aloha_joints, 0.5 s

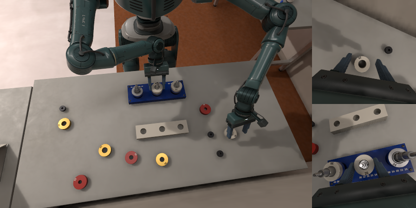R joints 79 11 -112 123 -140 90 120, 338 1 74, 50 1 -87, 0 -100 -1, 54. L joints 84 48 -111 80 -118 45 60, 608 335 61, 49 8 -87, 17 -98 1, 71. Torso joints 468. Base. Camera 729 -79 787, -39 8 -92, 13 99 3
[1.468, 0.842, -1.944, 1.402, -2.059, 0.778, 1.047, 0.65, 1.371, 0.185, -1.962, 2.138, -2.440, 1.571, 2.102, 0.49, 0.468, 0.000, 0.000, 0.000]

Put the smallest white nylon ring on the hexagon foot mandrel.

[1.468, 0.842, -1.944, 1.402, -2.059, 0.778, 1.046, 0.65, 1.366, 0.185, -1.965, 2.134, -2.446, 1.569, 2.101, 0.40, 0.468, 0.000, 0.000, 0.000]
